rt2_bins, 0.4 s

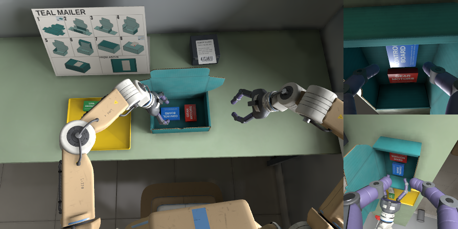R 448 -170 1045, 18 48 -86, -98 -1 -21, 25, tips 0 -21 146, 0 21 147. L 499 67 880, 0 -44 -90, 100 0 0, 65, tips 0 41 146, 0 -40 146. Base. Camera 158 55 1930, 30 -1 -96, -4 -100 0

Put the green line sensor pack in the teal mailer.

0 128 128 128 128 128 128 203 128 128 128 128 128 128 127 172 166 150 129 169 113 128 129 128 128 126 128 128 128 128
